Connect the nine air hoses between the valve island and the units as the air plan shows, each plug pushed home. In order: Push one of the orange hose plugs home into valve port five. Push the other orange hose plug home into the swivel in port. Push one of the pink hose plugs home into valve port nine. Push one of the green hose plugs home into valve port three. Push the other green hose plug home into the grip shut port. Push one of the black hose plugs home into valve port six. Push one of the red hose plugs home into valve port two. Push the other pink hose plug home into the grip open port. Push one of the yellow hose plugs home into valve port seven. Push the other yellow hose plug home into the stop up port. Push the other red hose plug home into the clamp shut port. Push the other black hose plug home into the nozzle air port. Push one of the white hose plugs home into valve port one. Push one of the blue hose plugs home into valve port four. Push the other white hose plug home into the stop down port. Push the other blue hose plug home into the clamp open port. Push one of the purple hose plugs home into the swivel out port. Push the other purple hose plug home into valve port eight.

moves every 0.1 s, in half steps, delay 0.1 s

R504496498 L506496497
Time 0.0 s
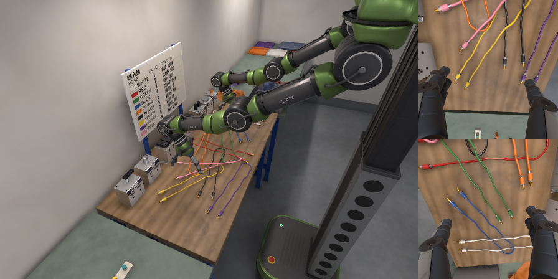C538 R524701565500600500411500546126t500425646i512574647m488574647e579615532 L465701452500600500589500454126t500575645i512426647m488426647e523612426

hold
hold
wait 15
R504498500500496504500t500501500i500499500m500499500 L506496497500502500500t500499500i500501500m500501500
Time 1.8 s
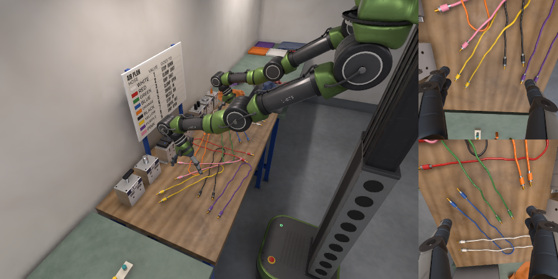C538 R524701565501600500411501546126t500425646i512574647m488574647e578614532 L465701452500600500589500454126t500575645i512426647m488426647e522612427

R497504506504476518500t500509500i500491500m500491500 L512500501502518498500t500491500i500509500m500509500
R493510511508454531500t500512500i500488500m500488500 L523506505501538494500t500488500i500512500m500512500
R505510507510436535500t500511500i500489500m500489500 L540514511503562490500t500489500i500511500m500511500
R526504497512428531500t500510499i500490499m500490499 L555520519502582486500t500489500i500511500m500511500
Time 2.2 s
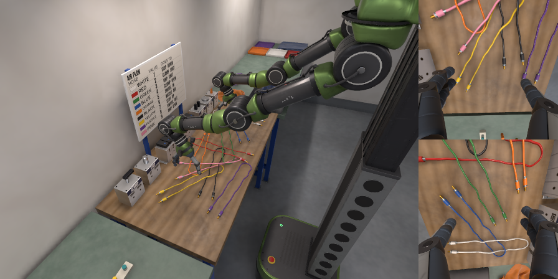C538 R522702567491600502406491532112t500435646i512564647m488564647e582620529 L466702452502600500583498444113t500566646i512436647m488436647e523612427

R556496481513422521500t500511500i500489500m500489500 L563522524503596488500t500489500i500511500m500511500
R582492466515418510500t500511500i500489500m500489500 L568524530501604492500t500489500i500511500m500511500
R611488448514416500500t500512500i500488500m500488500 L580522528501606496500t500489500i500511500m500511500
R629486434513416490500t500511497i500489496m500489496 L595520523500604500500t500489498i500511497m500511497
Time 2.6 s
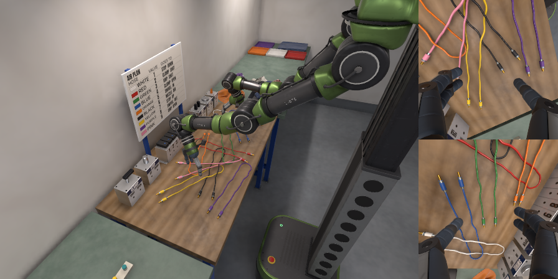C538 R530702564478598501403478489087t500447646i512551647m488551647e598635520 L475706457509600499544495411088t500553646i512448647m488448647e530618431

R642488422508418481500t500511493i500489492m500489492 L620520511500600502500t500489494i500511493m500511493
R643490416505420473500t500512487i500487486m500487486 L639520499500598504500t500488488i500512487m500512487
R633492417500424470500t500512486i500488487m500488487 L652522489500598504500t500488485i500512486m500512486
R620494425498426470500t500511490i500489491m500489491 L653522485503598506500t500489489i500511490m500511490
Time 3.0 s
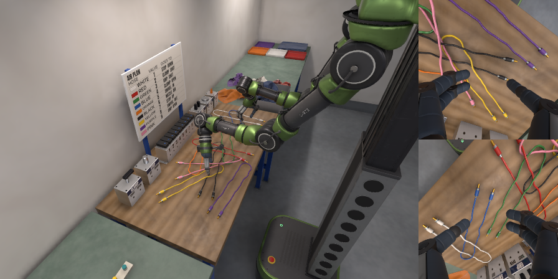C538 R552700552488599498416488447056t500462637i512535637m488535637e619646506 L494709459506600495490496401058t500538638i512464638m488464638e554636426

R605496435496430470500t500511495i500490496m500490496 L647524486505602505500t500489494i500511495m500511495
R594498446497436474500t500510499i500494499m500494499 L640526491507606505500t500490498i500510499m500510499
R576498458498446480500t500505500i500495500m500495500 L629526496506608503500t500499498i500503499m500503499
R557498471499458488500t500501500i500499500m500499500 L621526501506610503500t500494497i500507498m500507498
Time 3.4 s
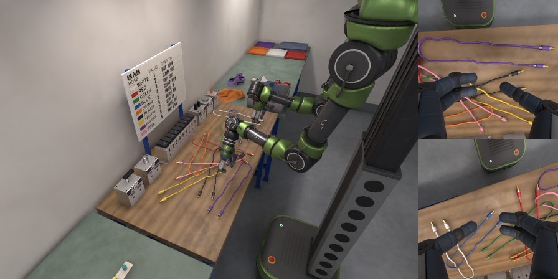C538 R569699542505600495441498419033t500475630i512525631m488525631e634649497 L516713457500600495438497421032t500526629i512476631m488476631e579648410

R534498482499474494500t500504498i500496499m500496499 L615526504506610501500t500498500i500501500m500501500
Rt500502500i500497500m500497500 L612526506504608501500t500492498i500505499m500505499
Rt500504498i500497499m500497499 L610526509502604502500t500499502i500500501m500500501
Rt500500501i500500501m500500501 L606526509502596502500t500498500i500503500m500503500
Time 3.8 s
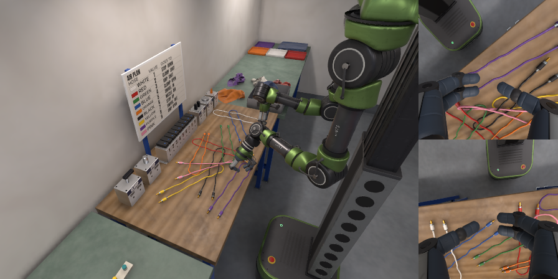C538 R575699539509599495454500411026t500478629i512521630m488521630e641650494 L535717458497600498404497471025t500521628i512480630m488480630e593650392

Ri500500501m500500501 L588522507502578500500t500502502i500499501m500499501
Rt500499501 L567516506502558500500t500501501
L541508503502536500500
L520504502
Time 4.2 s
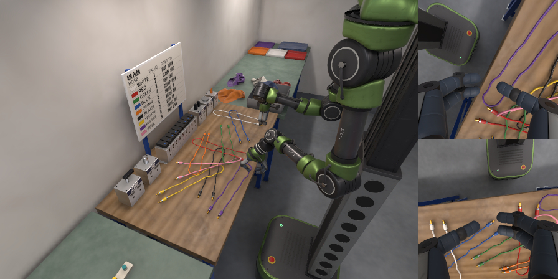C538 R575699539509599495454500411027t500478630i512521631m488521631e641650494 L548721460496600500401496513026t500522629i512480630m488480630e598648379

hold
hold
hold
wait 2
R504498498 L504498498
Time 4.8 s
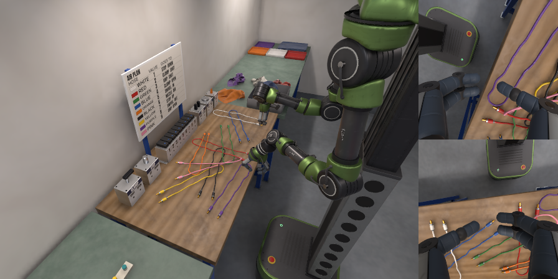C538 R575699539509599495454500411026t500478630i512521631m488521631e641650494 L549721460496600500402496518026t500522629i512479630m488479630e598648377

hold
L504498498
hold
R502498498
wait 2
B502499500
B507495500
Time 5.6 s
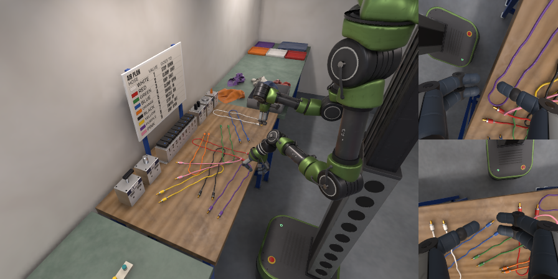C538 R575699539509599495454500411026t500478630i512521631m488521631e641650494 L549721460496600500402496518026t500522629i512479630m488479630e598648377

B514489501
B522483502
B529477502
B536472502
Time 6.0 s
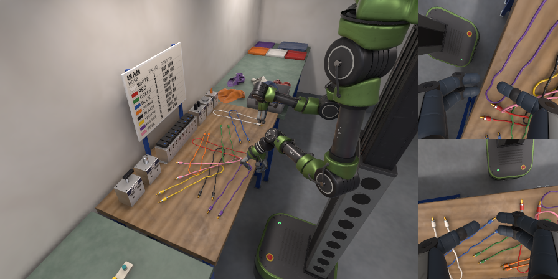C538 R573698543509600496454500411026t500478630i512521631m488521631e639650500 L547721464496600501402496517026t500522629i512479630m488479630e595648383

B542467502
B547463503
B551460503
B554459503
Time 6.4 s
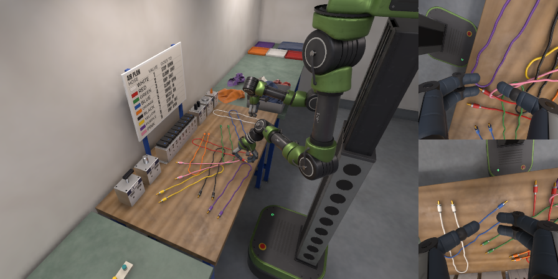C538 R563699563509599495455500411026t500478630i512521631m488521631e629650519 L538721484496600501402496517026t500522629i512479630m488479630e587648402

B556457503
B557456504
B557456504
B556457503
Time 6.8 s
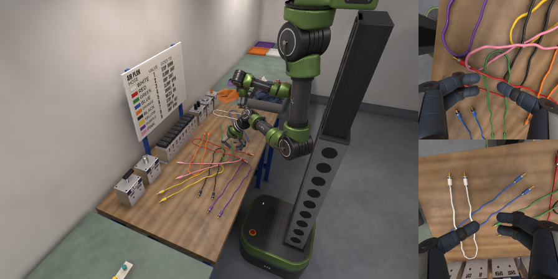C538 R549699589509599495456500410026t500478630i512521631m488521631e616650545 L524721510496600500401496516026t500522629i512479630m488479630e574648428

B554458503
B550461503
B546465503
B541469502
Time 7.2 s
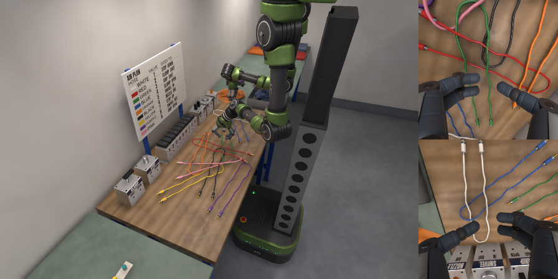C538 R535699615509599495457500410026t500478630i512521631m488521631e603650571 L511721535496600500401496515026t500522629i512479630m488479630e562648453

B535473502
B527478502
B520484501
B513490501
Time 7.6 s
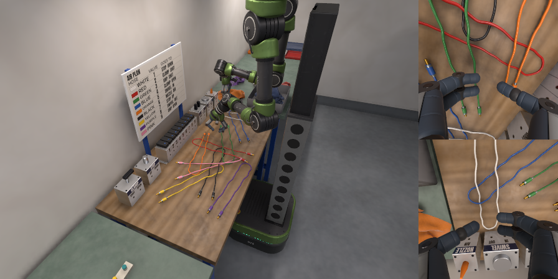C538 R525699631509599495457500410026t500478630i512521631m488521631e594650588 L503721551496600500401496514026t500522629i512479630m488479630e554648469

hold
hold
hold
L485502508
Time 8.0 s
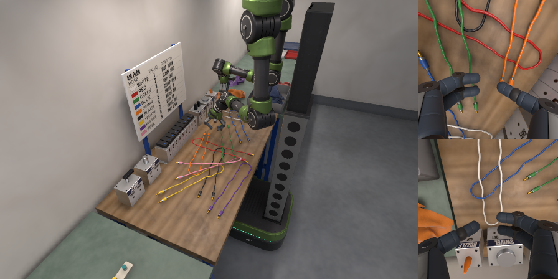C538 R524699634509599495457500410026t500478630i512521631m488521631e592650592 L501721554496600500401496514026t500522629i512479630m488479630e552648473

L465506524
L446520539500498496500
L441532544501498494500
L455538530499500494500
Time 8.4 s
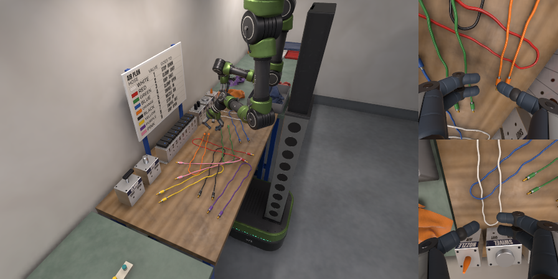C538 R524699634509599496457500410026t500478630i512521631m488521631e592650592 L497722557497600500401497514026t500522629i512479630m488479630e551649477

L474536515
L492524503500502498500
hold
L502504498
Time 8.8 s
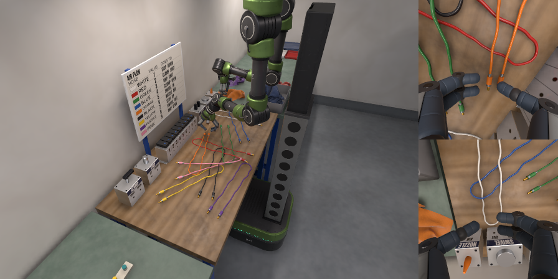C538 R524699634509599495457500410026t500478630i512521631m488521631e592650592 L491728561500600500401500514026t500522629i512479630m488479630e549650485

hold
L500500500
hold
hold
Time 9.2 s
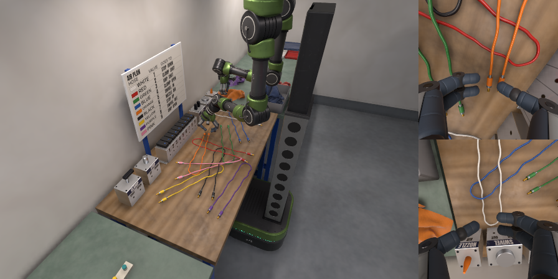C538 R524699634509599496457500410026t500478630i512521631m488521631e592650592 L491729561500600500401500514026t500522629i512479630m488479630e549650485

hold
L500498500
hold
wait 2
L500526520499500494500t500496500i500504500m500504500
